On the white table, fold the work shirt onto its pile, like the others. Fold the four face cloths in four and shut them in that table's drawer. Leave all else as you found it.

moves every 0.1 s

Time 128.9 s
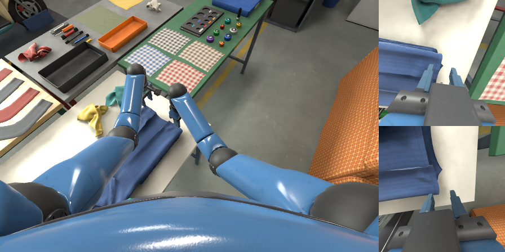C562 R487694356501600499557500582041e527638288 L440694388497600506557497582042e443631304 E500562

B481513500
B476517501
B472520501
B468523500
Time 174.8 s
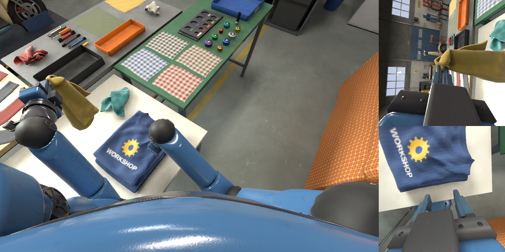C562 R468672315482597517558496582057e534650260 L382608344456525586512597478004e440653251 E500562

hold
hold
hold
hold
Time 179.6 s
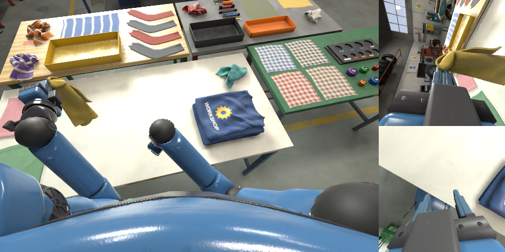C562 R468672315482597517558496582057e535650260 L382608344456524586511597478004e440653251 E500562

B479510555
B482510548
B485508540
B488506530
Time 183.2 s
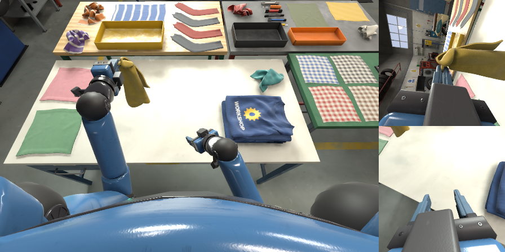C562 R505670328460572556583502556060e562651226 L435608369496525597501597475004e443652259 E500562

R519500509510491508500 L537500503500511500500
R519500510509491508500 L536500503501510500500
R518500510509491508500 L536499503501511500500
R517501510510491508500 L536500502500511500500
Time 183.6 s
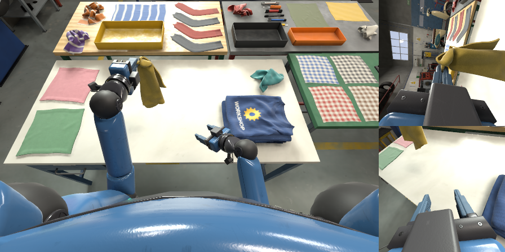C562 R513670333444558559574504567061e556650220 L452608371512524596497597476004e445652260 E500562

R516502509509491508500 L536500502500510500500
R516501509509491508500 L536500501500511500500
R515501510509491508500 L535500500500511500500
R513502510509491508500 L532500500500510500500
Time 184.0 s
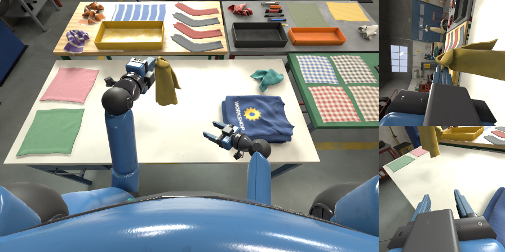C562 R521671337429541557563502577061e549651225 L468608372527524593494597477004e447652262 E500562

R510502507508492507500 L526499500500508500500
R507501505505495505500 L518499500500506500500
R503500502502498502500 L509500499500504500500
R500499500501499500500 L503500499
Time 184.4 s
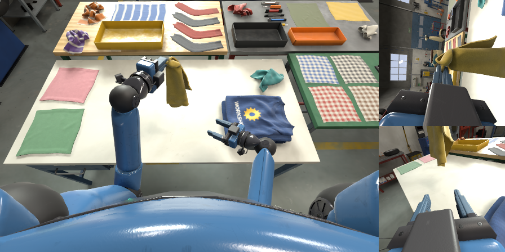C562 R524672339422531554557500582061e548652231 L476608372535524590492597477004e447651263 E500562

hold
hold
hold
hold
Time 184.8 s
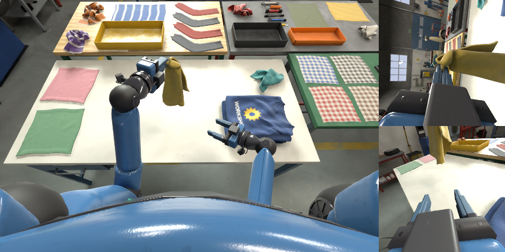C562 R524672340421531554556500583061e549652231 L476608372536524590492597477004e448651264 E500562

hold
hold
hold
hold
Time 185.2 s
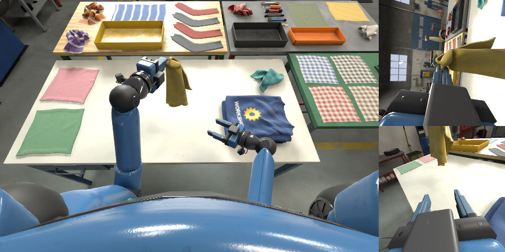C562 R524672340422531554556500583061e549652231 L476608372536524590491597477004e448651264 E500562

hold
hold
hold
hold
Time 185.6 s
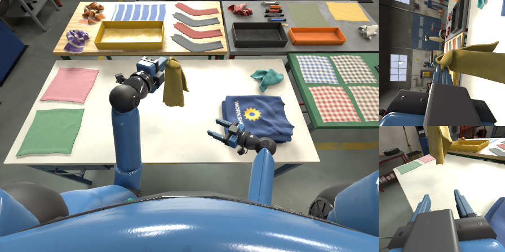C562 R524672340422531554556500583061e549652231 L476608372536524590491597477004e447651264 E500562

hold
hold
hold
hold
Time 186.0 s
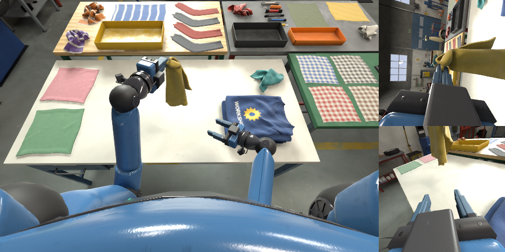C562 R524672340422531554556500583061e549652231 L476608372536524590491597477004e448651264 E500562

hold
hold
hold
hold
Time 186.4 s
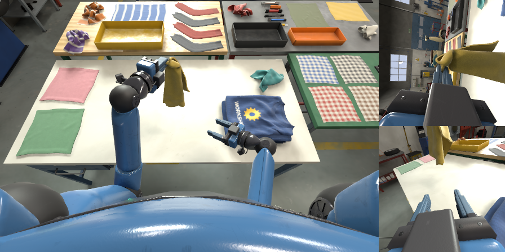C562 R524672340422531554556500583061e549652231 L476608372536524590491597477004e447651264 E500562

hold
hold
hold
hold
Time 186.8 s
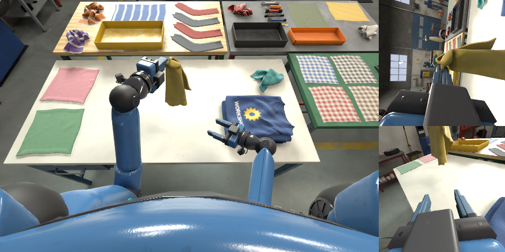C562 R524672340422531554556500583061e549652231 L476608372536524590491597477004e448651264 E500562

hold
hold
hold
hold
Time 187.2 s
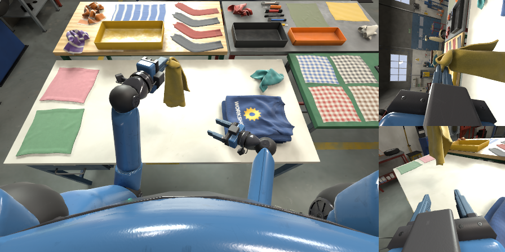C562 R524672340422531554556500583061e549652231 L476608372536524590491597477004e448651264 E500562

hold
hold
hold
hold
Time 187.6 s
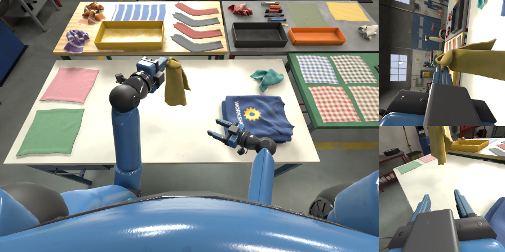C562 R524672340422531554556500583061e549652231 L476608372536524590491597477004e448651264 E500562

hold
hold
hold
hold
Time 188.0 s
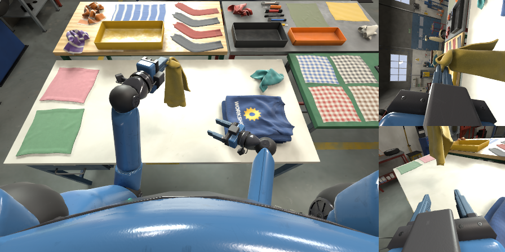C562 R524672340422531554556500583061e549652231 L476608372536524590491597477004e448651264 E500562

hold
hold
hold
hold
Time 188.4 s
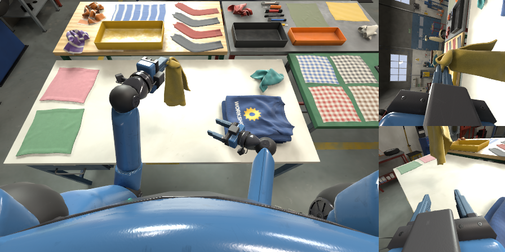C562 R524672340422531554556500583061e549652231 L476608372536524590491597477004e448651264 E500562

hold
hold
hold
hold
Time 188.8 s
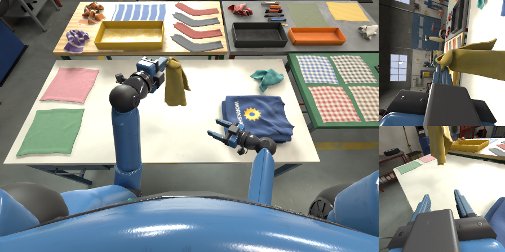C562 R524672340422531554556500583061e549652231 L476608372536524590491597477004e448651264 E500562

hold
hold
hold
hold
hold
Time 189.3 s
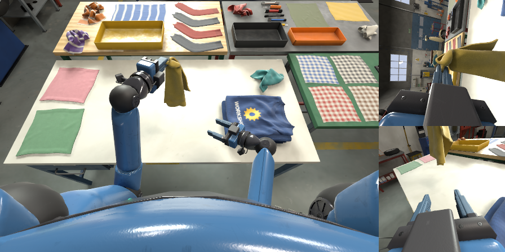C562 R524672340422531554556500583061e549652231 L476608372536524590491597477004e448651264 E500562

hold
hold
hold
R499492502501502502497
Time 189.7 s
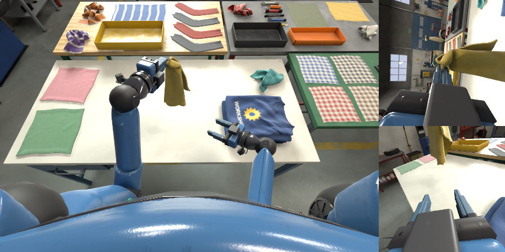C562 R524671340422531554557500582061e549652231 L476608372536524590491597477004e447651264 E500562

R496484504503503504491
R493477507504504505500
R491471510505506506485
R489470511506506507500
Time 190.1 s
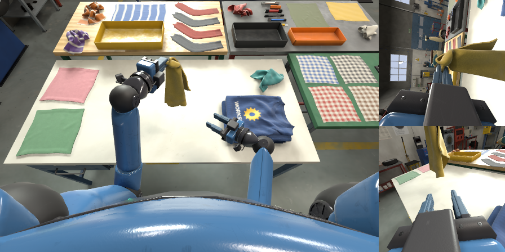C562 R521662343424522561562500578045e549652229 L476608372536524590491597477004e447651264 E500562

R488472512506506507494
R488475514506507507500
R487477515506506507495
R486479515506505506500
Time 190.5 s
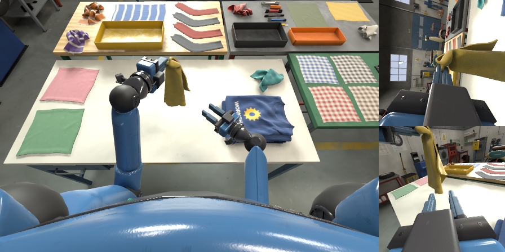C562 R515649350429507570570500572034e551652229 L476608372536524590491597477004e448651264 E500562

R486482516505505505496
R484485518504504505500
R483487519503502504500
R485490517502501502500
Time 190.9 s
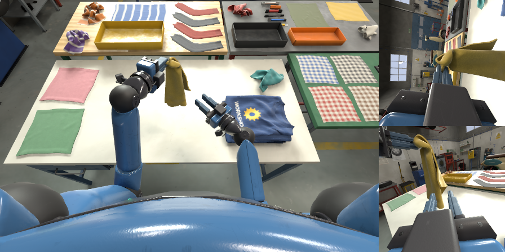C562 R507643358432498573573500568030e553653235 L476608372536524590491597477004e448651264 E500562

R489493512502501501500
R495497506
R499499501500500500503
L500499499
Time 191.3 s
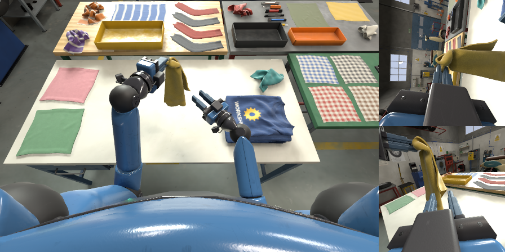C562 R505642360432497574574500568030e553653238 L476608372536524590491597477004e448651264 E500562

hold
hold
R500500500500501500495
hold
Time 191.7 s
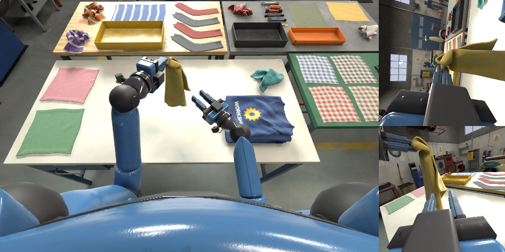C562 R505642360433497574574500567033e553653238 L476608372536524590491597477004e447651264 E500562

hold
R500500499501499500505
hold
hold
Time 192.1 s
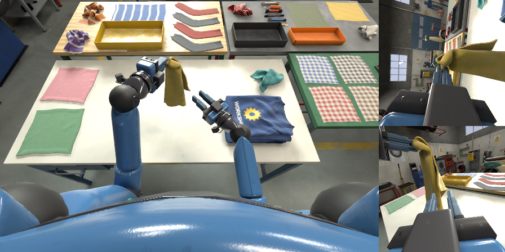C562 R505642360432496574574500568028e553653238 L476608372536524590491597477004e447651264 E500562

hold
hold
R498499502
R495499505
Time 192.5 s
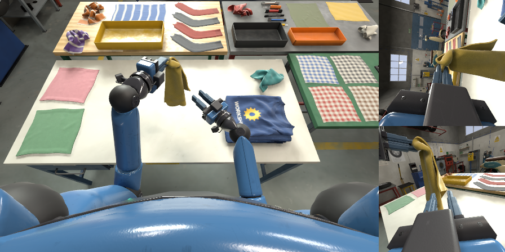C562 R505642361432496574574500568028e553653239 L476608372536524590491597477004e447651264 E500562

R493499508
R491500510
R490500510499500500500
R490499510
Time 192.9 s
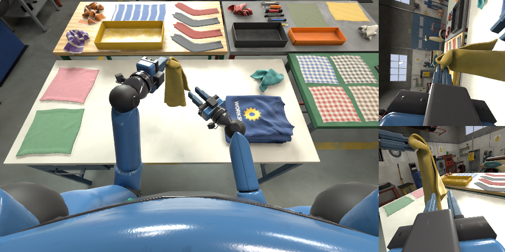C562 R501641365432497574574500568028e553653243 L476608372536524590491597477004e447651263 E500562

R490499510
R490499509
R492499507
R495499505
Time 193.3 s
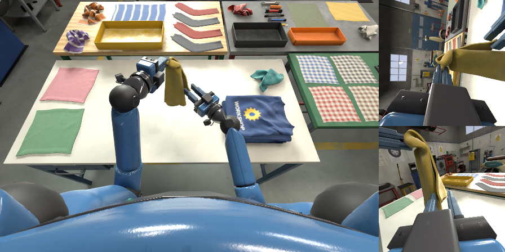C562 R497641369432497574574500568028e552653248 L476608372536524590491597477004e448651264 E500562

R498499503
hold
hold
hold
hold
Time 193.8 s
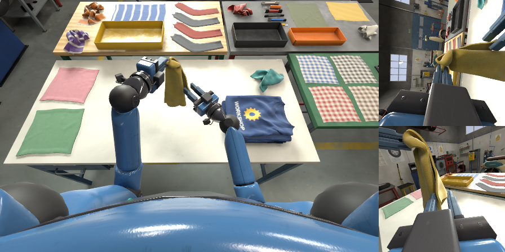C562 R496641370432497574574500568028e552653249 L476608372536524590491597477004e447651264 E500562

R500500500500500500472
hold
hold
hold
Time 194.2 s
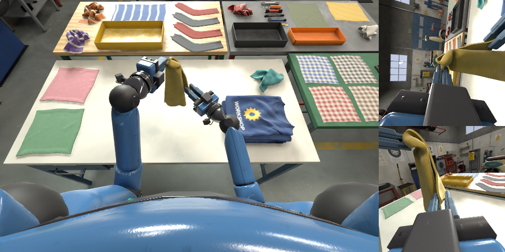C562 R496641370432497574574500568010e552653249 L476608372536524590491597477004e447651264 E500562

hold
hold
hold
hold
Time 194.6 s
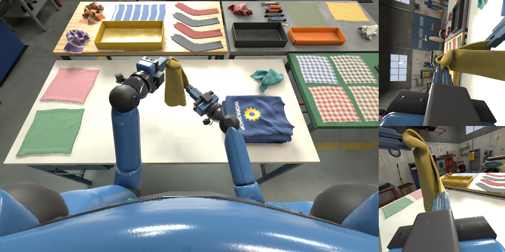C562 R496641370432497574574500568003e552653249 L476608372536524590491597477004e447651264 E500562

hold
hold
hold
hold
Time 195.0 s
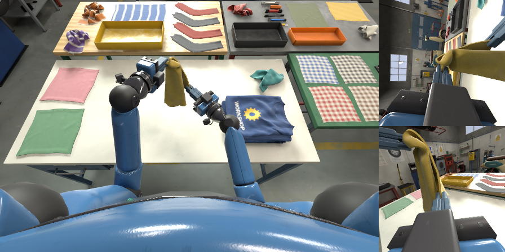C562 R496641370432497574574500568003e552653249 L476608372536524590491597477004e447651264 E500562

R503492499499501500500 L496503500
R506484499499501499500 L491506500499500499500
R509477499499501498500 L488511499499500497500
R509471500498502498500 L487516499498501496500
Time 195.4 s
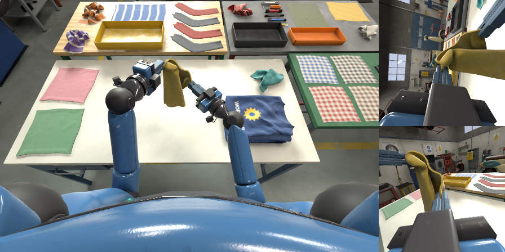C562 R499633369434500575575500566003e552653249 L472612371537524590494597476004e446652261 E500562

R507470500497502498500 L489519499498501496500
R504473500497501497500 L494522499498500495500
R501476500497501497500 L499527499497500493500
R498478501497502497500 L502532498496500491500
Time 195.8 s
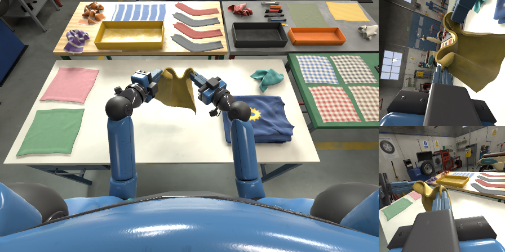C562 R501623370435505576576500565003e551653253 L470621371539524589502596473004e445653254 E500562

R495479501497502497500 L504535498495500490500
R495481501496502498500 L505535498495500489514
R496485501497501498500 L504528497495500489504
R497489501497501497500 L502520497495501490522
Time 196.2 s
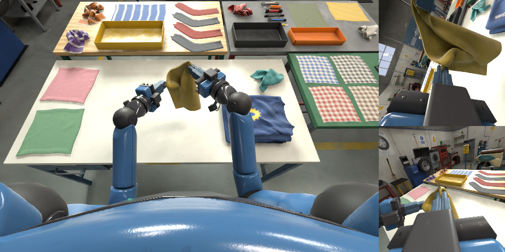C562 R499615370438513577578500563003e550652259 L472637370544524587519592465004e445653246 E500562

R499492500 L500513497494501491500
R500494500499500499500 L499508496494500491530
R500495500499500499500 L497508494494500490500
R500495500499501499500 L494509492493500489525
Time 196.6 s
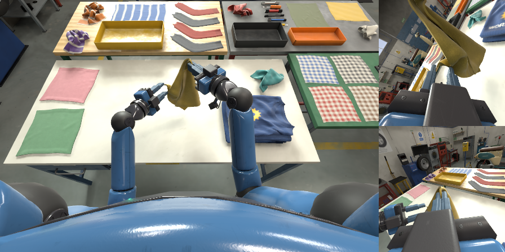C562 R499612370439516577578500562003e549651263 L471641368548525584532584457036e445653244 E500562

R499495499499501499500 L489511487492500489500
R499495499499501499500 L483514483491501489503
R498495500499501500500 L479516479491501489500
R498495500499501499500 L477518477491501489503
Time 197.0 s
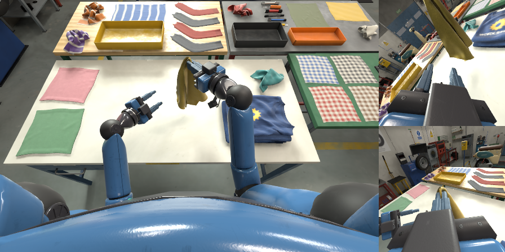C562 R498610370440517578579500561003e548651265 L464647361553527580544572447043e446653238 E500562

R499495500499501499500 L477518477491501488500
R499496500499501499500 L479518477491501488504
R499497500499501499500 L483518480491501489500
R499497500499501499500 L488517483491500489500
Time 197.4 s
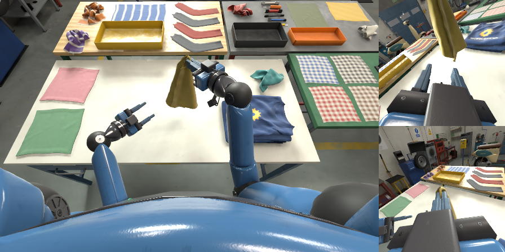C562 R498608370441520578580500560003e547650267 L454656350559528576556553436050e449652233 E500562

R499498500499501500500 L494516486490500490500
R500499500499501500500 L498515489489501490500
R500499499499501499500 L500515490489501490500
L500514491489500491500
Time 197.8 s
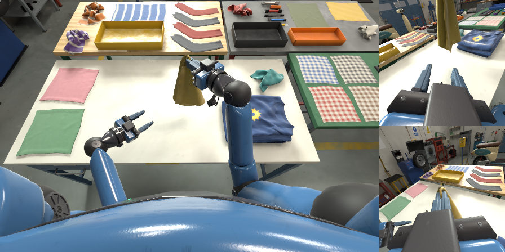C562 R497608370442522579581500559003e547650268 L454663345565530570562533429050e451652232 E500562

R500499500499501499500 L500514491489501491500
L500514492489501490500
L500513494489500490500
R500499500499500500500 L500512495489500491500
